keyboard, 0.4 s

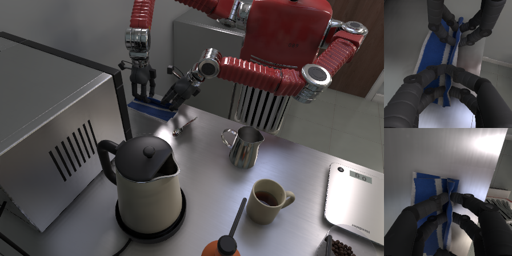R -159 589 778, 0 100 0, 31 0 95, 0, tips 19 -4 146, 18 11 146, -18 8 146, -18 -7 146. L -66 580 740, -59 80 13, 21 0 98, 0, tips 18 2 146, 18 -7 148, -18 -8 140, -18 7 140. Camera 609, 3 69 72, 100 -4 0

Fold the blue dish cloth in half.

R> z54 thumb 0 -50 14 index 0 55 20 middle 0 57 21 ring 0 -58 21 L> r1 z34 thumb 0 43 15 index 0 -55 24 middle 0 -37 15 ring 0 37 15
